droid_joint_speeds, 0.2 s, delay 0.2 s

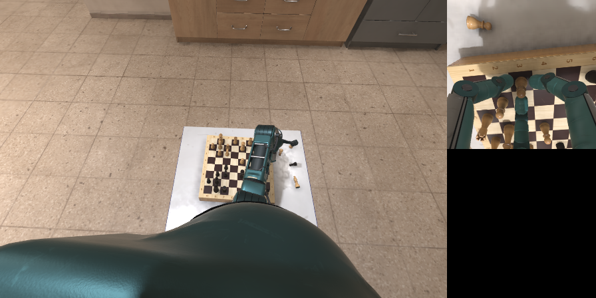R joints -3 23 70 -18 -57 -151, 578 -2 470, 0 0 -100, -94 35 0, 25, tips 0 -21 152, 18 10 152, -18 10 152. Torso joints 385. Camera 94 23 1264, 48 17 -86, 34 -94 0

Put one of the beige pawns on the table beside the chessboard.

[0.00, 0.00, 0.00, 0.00, 0.00, 0.00, 0.90, 0.000, 0.013, 0.000, -0.008, -0.004, 0.000, 0.008, -0.004, 0.000, 0.000]
